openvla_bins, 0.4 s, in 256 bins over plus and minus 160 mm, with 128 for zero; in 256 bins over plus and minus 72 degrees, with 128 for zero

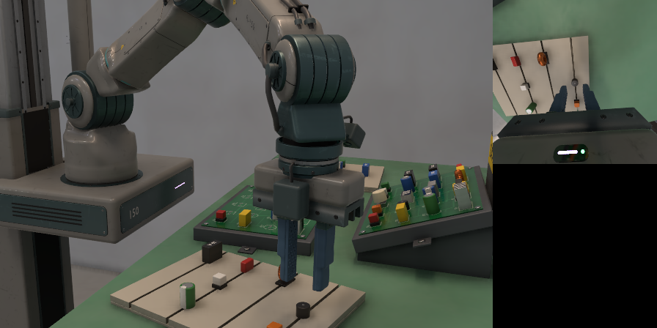R 64 122 608, -1 97 24, 81 15 -56, 30. Camera 327, 1 -97 -24

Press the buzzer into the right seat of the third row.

128 130 129 128 128 128 70
